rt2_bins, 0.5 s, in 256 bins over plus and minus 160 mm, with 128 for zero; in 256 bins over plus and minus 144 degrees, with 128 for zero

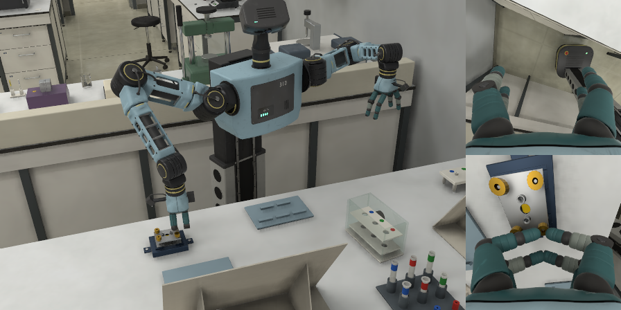R 229 -469 49, 1 3 -100, -88 47 0, 5, tips 19 -11 109, 19 11 109, -19 5 107, -19 -5 107. L 279 403 211, 0 0 -100, 0 -100 0, 112, tips 19 66 131, 19 -66 131, -19 -66 131, -19 66 131. Base. Camera 1361 -1053 988, -72 50 -48, 59 81 -4

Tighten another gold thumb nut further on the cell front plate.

0 129 127 128 128 128 122 255 128 128 128 128 128 128 128 128 128 128 128 128 128 128 128 128 128 128 0 128 128 128 128 128 128 128 128 128 128 128 128 128 128 128
